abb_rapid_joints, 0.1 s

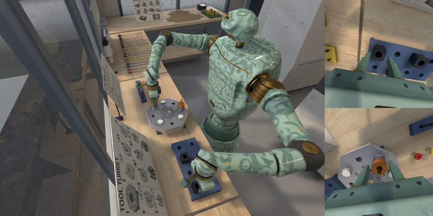R joints 114 16 -113 84 131 -86 96, 538 -69 926, 0 1 -100, -14 -99 0, 53. L joints 109 73 -107 96 120 -96 52, 478 447 902, 0 0 -100, 0 -100 0, 48. Torso joints 271. Base. Camera 674 628 1621, -18 -66 -73, -96 29 -3
T_ROB_R: MoveAbsJ [114.3,16.3,-113.2,84.0,131.3,-86.3,95.6], vmax, fine, tool0;
T_ROB_R: g_MoveTo 53.4;
T_ROB_L: MoveAbsJ [108.7,72.7,-107.3,96.3,120.5,-96.2,52.0], vmax, fine, tool0;
T_ROB_L: g_MoveTo 47.7;
Set_torso [270.5];
Set_base [0.0,0.0,0.0];

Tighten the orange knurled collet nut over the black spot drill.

T_ROB_R: MoveAbsJ [110.2,17.8,-107.0,84.3,128.0,-91.7,69.2], vmax, fine, tool0;
T_ROB_L: MoveAbsJ [108.7,72.7,-107.3,96.4,120.5,-96.3,52.1], vmax, fine, tool0;
